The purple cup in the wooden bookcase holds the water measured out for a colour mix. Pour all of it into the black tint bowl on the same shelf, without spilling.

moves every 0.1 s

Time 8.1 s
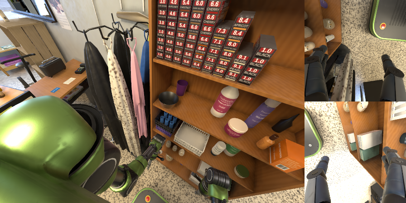C545 R578711285525591534561458567126t500425646i512574647m488574647e548659196 L502747328500600500442500418126t500575645i512426647m488426647e467659277

R481457519513505498500
R481457520513505498500
R480457519513504499500
R481456518514504499500
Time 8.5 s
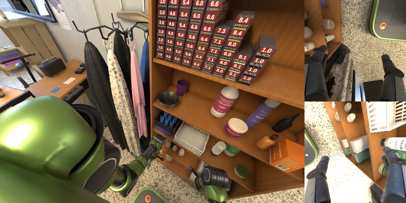C545 R572697291529585544563448557126t500425646i512574647m488574647e549659194 L502748328500600500442500418126t500575645i512426647m488426647e467659277

R482456517514504500500
R482456517514505500500
R482457517514505501500
R483457516514505502500
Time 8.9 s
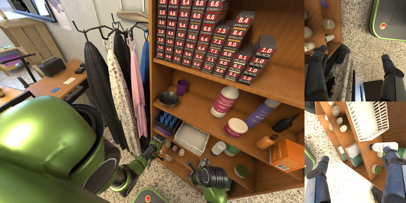C545 R566683297532577555566440545126t500425646i512574647m488574647e550659194 L503747328500600500442500418126t500575645i512426647m488426647e467659277

R483457516514505503500
R483457516514505503500
R484458517514505504500
R485458517514505504500t500501500
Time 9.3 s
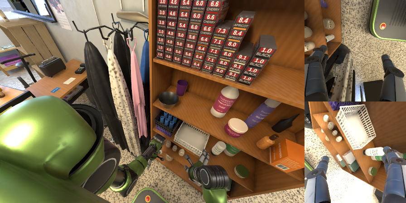C545 R561669303533569564570437532126t500425646i512574647m488574647e551659196 L503747328500600500442500418126t500575645i512426647m488426647e467659277

R485459517514505505500t500504501i500497501m500497501
R485459517514505506500t500503500i500497500m500497500
R486460517514505507500t500505502i500496502m500496502
R487461518513505508500t500512504i500490503m500490503
